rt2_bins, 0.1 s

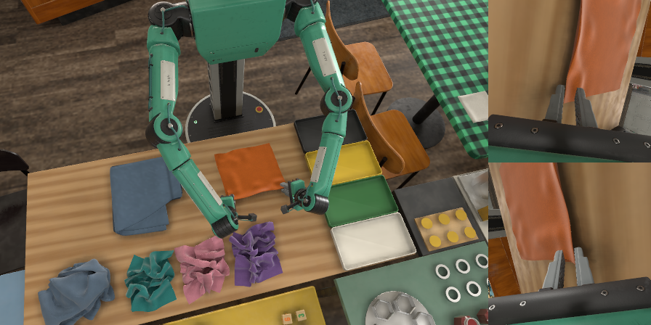R 643 -146 29, -62 26 -74, 77 0 -64, 16. L 640 72 26, -63 -25 -74, -76 1 65, 17. Base. Camera 1034 -239 1293, -39 13 -91, 25 97 3

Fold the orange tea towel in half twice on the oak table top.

0 132 128 129 128 128 128 219 132 128 129 128 128 128 216 128 128 128
